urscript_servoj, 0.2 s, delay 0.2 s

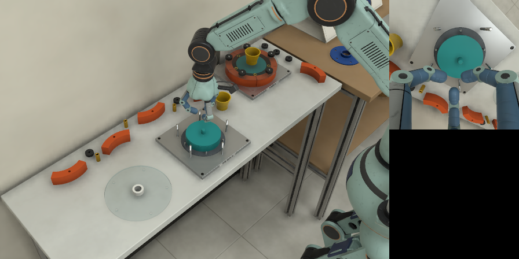R joints -21 35 88 -3 51 -64, 509 203 950, 0 0 -100, 5 100 0, 26, tips 0 -21 133, 18 10 133, -18 10 133. Torso joints 288. Base. Camera -85 1023 1932, 42 -55 -72, -79 -61 1
servoj([-0.3733, 0.6074, 1.5305, -0.0592, 0.8882, -1.1130])
rq_move(209)
set_thumb([0.000, -0.021, 0.133])
set_index([0.018, 0.010, 0.133])
set_middle([-0.018, 0.010, 0.133])
set_torso([0.288])
set_base([0.000, 0.000, 0.0000])

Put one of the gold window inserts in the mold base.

servoj([-0.3694, 0.6033, 1.5176, -0.0585, 0.9063, -1.1182])
rq_move(207)
set_thumb([0.000, -0.022, 0.134])
set_index([0.019, 0.011, 0.134])
set_middle([-0.019, 0.011, 0.134])
